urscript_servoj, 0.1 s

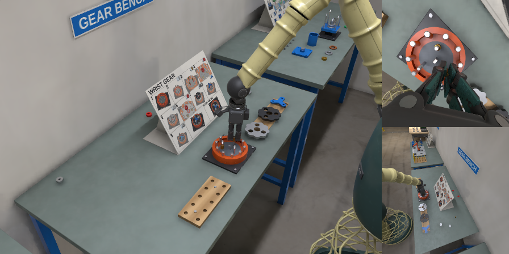R joints 149 10 14 117 -27 -37 24, 652 -166 79, 0 0 -100, 9 -100 0, 7. Torso joints 555. Base. Camera 569 972 1019, 18 -76 -62, -98 -22 -1
servoj([2.5944, 0.1790, 0.2459, 2.0383, -0.4674, -0.6509, 0.4135])
rq_move(239)
set_torso([0.555])
set_base([0.000, 0.000, 0.0000])

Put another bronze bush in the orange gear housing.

servoj([2.5935, 0.1781, 0.2468, 2.0379, -0.4667, -0.6507, 0.4141])
rq_move(209)
set_base([0.000, 0.000, 0.0003])
